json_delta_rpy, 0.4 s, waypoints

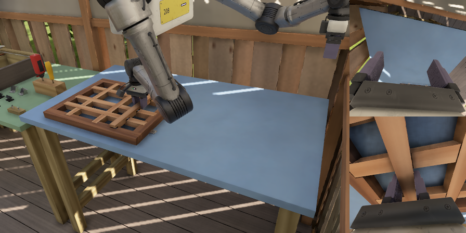R -104 -11 889, 1 0 -100, -100 0 -1, 27. L 583 188 1147, 0 0 -100, 0 -100 0, 94. Camera 559 -871 1465, -42 74 -52, 88 47 -5

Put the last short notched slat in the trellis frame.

{"right": {"position": {"x": 0.2, "y": 0.4, "z": -12.9}, "rotation": {"roll": 0.2, "pitch": 0.5, "yaw": -0.3}, "grip": 0.00}, "left": {"position": {"x": -0.1, "y": 0.0, "z": 0.1}}}
